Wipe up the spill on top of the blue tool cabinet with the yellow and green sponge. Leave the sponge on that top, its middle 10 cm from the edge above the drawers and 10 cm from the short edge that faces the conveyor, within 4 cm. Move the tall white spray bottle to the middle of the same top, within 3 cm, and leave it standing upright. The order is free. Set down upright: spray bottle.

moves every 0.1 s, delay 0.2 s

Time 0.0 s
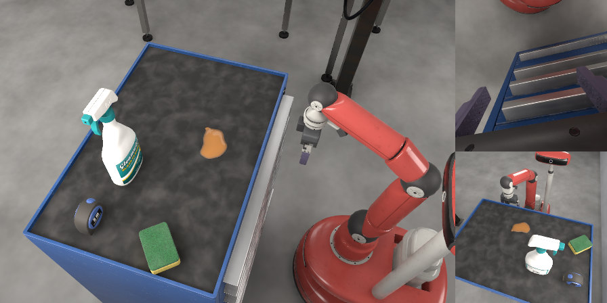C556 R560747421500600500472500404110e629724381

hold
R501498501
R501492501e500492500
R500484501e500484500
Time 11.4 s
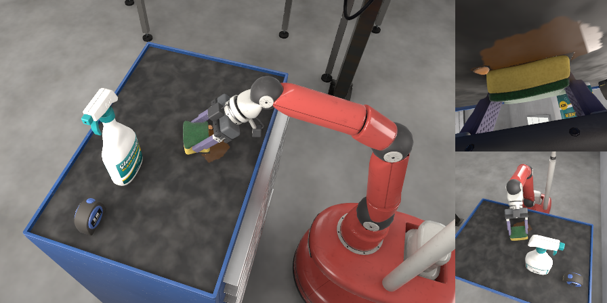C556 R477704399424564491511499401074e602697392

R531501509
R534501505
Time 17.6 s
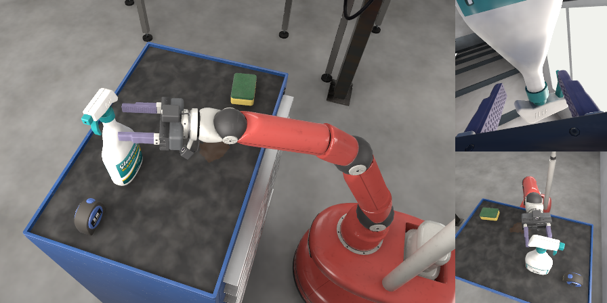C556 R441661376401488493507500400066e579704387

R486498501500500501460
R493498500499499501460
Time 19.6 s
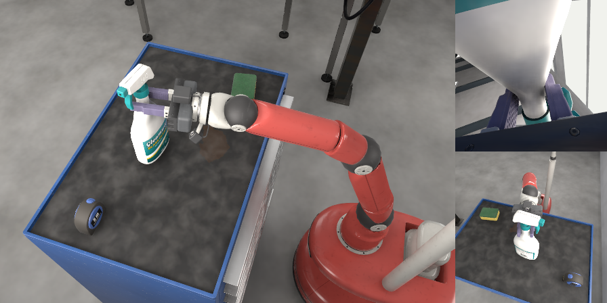C556 R450655389401488507493500400032e584702386

R514506510500503501500
R510507506
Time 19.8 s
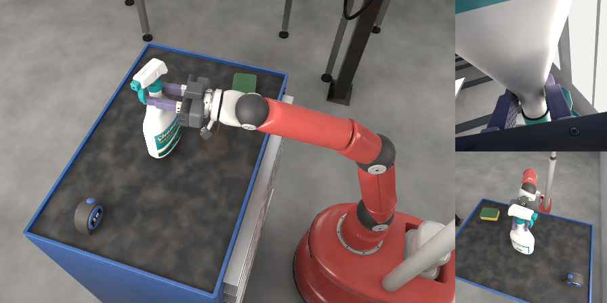C556 R455656393401488511489500401031e592699385

R506508504
R505509503500501500535
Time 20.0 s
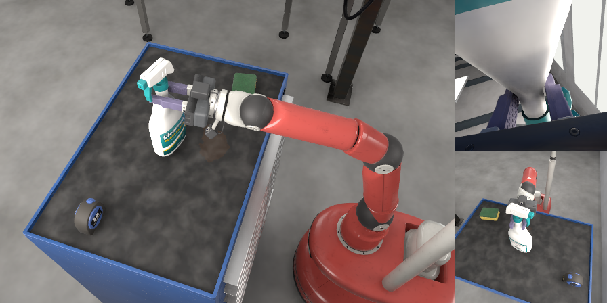C556 R458658395402488513487501401031e596698385

hold
hold
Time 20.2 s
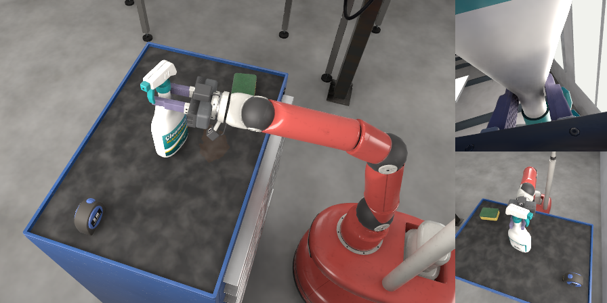C556 R458660396402488513487500401031e598698384

R499503502
hold
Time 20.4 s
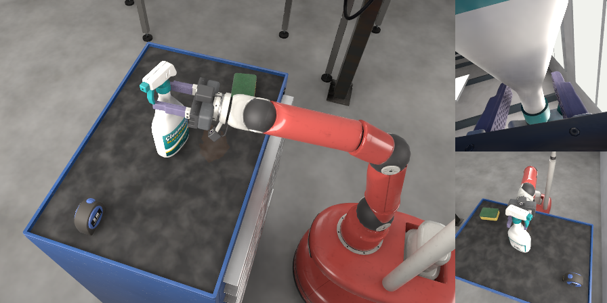C556 R459660395402487514486500401059e599697384

hold
hold
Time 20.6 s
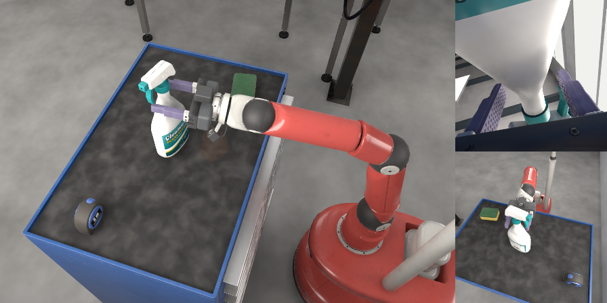C556 R459661396402487514486500401066e599697384

hold
hold
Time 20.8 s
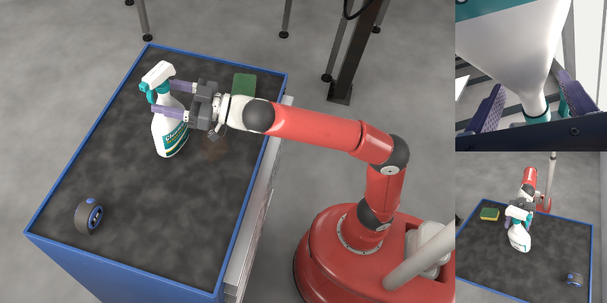C556 R459661396402488514486500401066e599697384

hold
R509499499
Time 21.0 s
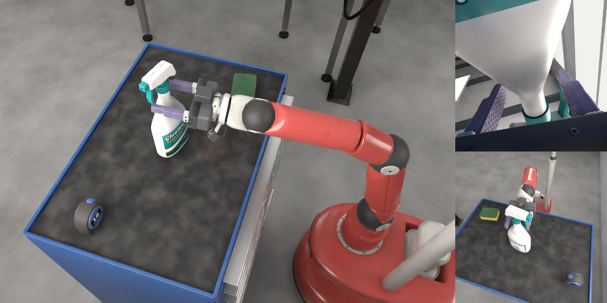C556 R459661396402488514486500401066e599697384

R518499497
R530497495
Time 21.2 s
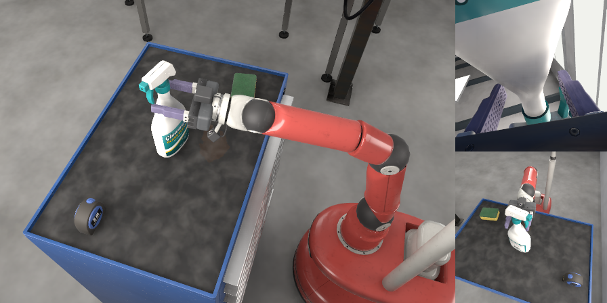C556 R459661396402488514486500401066e599697383

R536498496
R540499496
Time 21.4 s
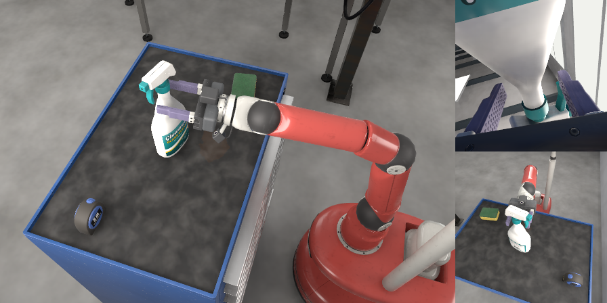C556 R463661395402487514486500401066e602697383

R539500495e538498516
R534500495e532499511
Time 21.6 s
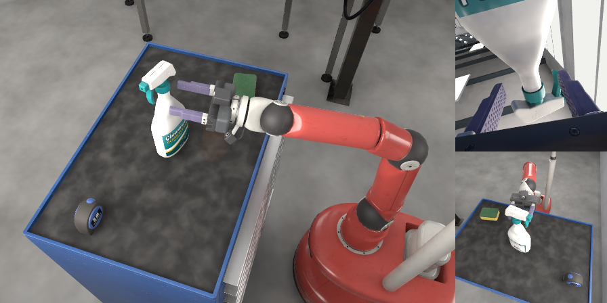C556 R471661394402487514486500401066e610695386

R525500496
R514500497
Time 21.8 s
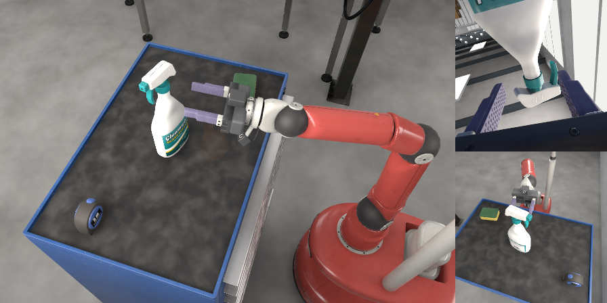C556 R479661393402487514486500401066e618695390

hold
hold
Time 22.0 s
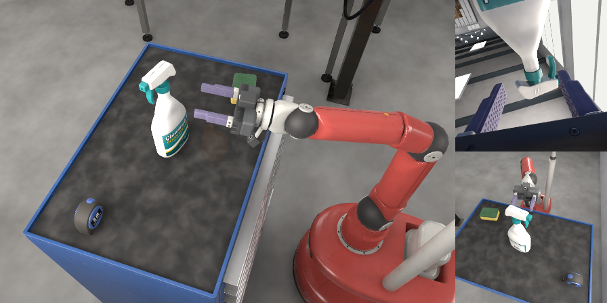C556 R483661392402487514486500401066e623695391

hold
hold
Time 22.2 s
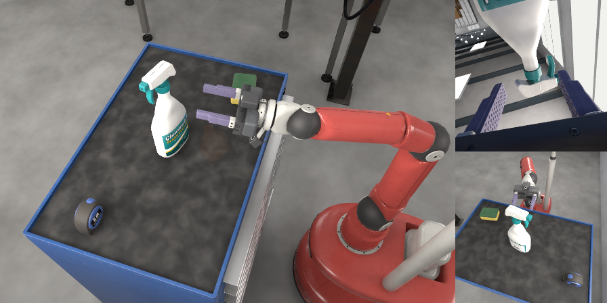C556 R484661392402488514486500401066e624695392

hold
hold
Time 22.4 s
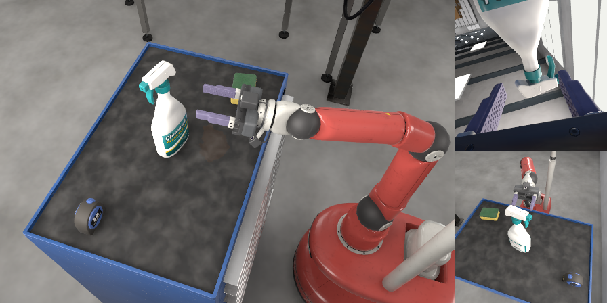C556 R484661392402488514486500401066e624695392

hold
hold
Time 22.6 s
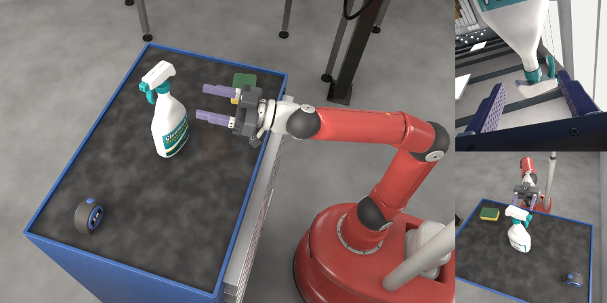C556 R484661392402488514486500401066e624695392

hold
hold
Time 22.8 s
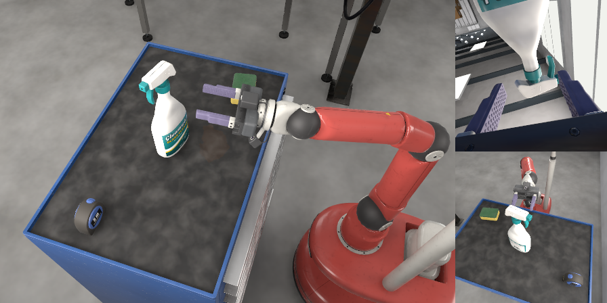C556 R484661392402488514486500401066e624695392

hold
hold
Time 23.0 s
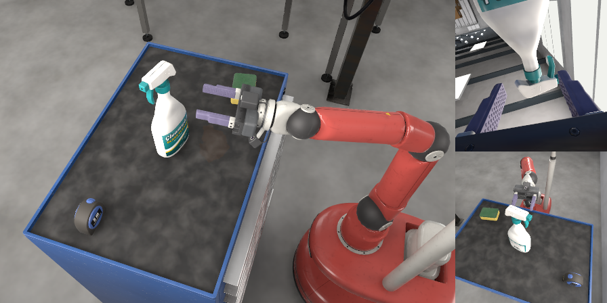C556 R484661392402488514486500401066e624695392

hold
hold
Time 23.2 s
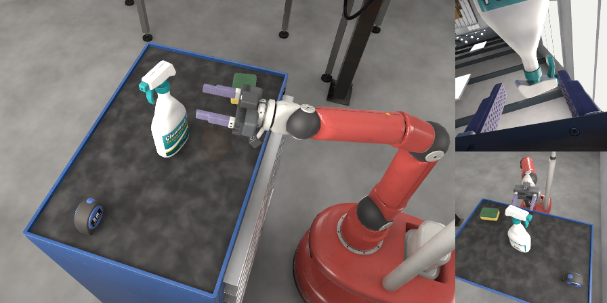C556 R484661392402488514486500401066e624695392

hold
hold
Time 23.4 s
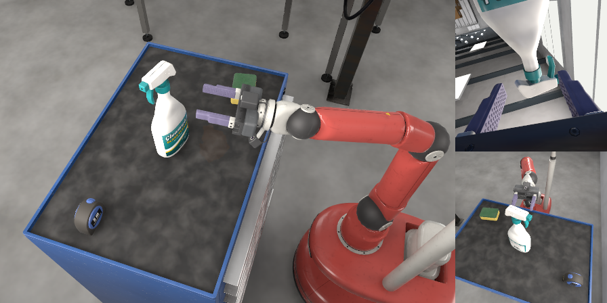C556 R484661392402488514486500401066e624695392

done
